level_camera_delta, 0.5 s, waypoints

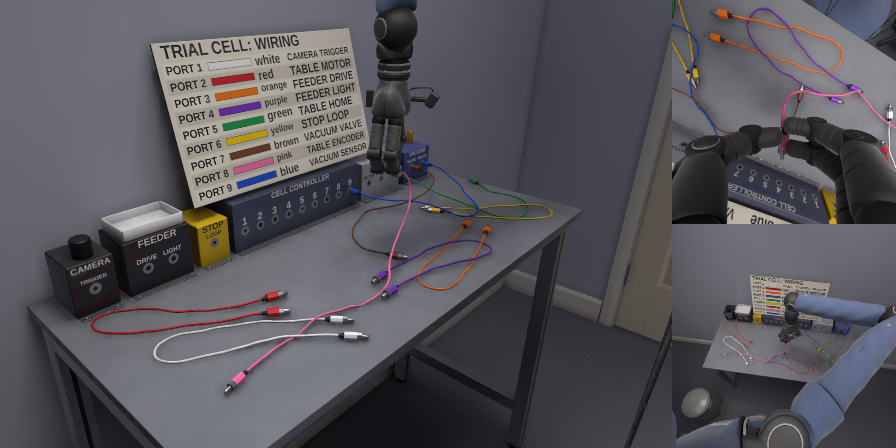R 107 334 993, 1 100 0, -33 0 -94, 1, tips 0 -13 159, 15 8 160, -15 12 161. Camera 505, 0 41 91, 100 0 0

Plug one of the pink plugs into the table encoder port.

R509557620501547501499t500517488i500486491m500483491
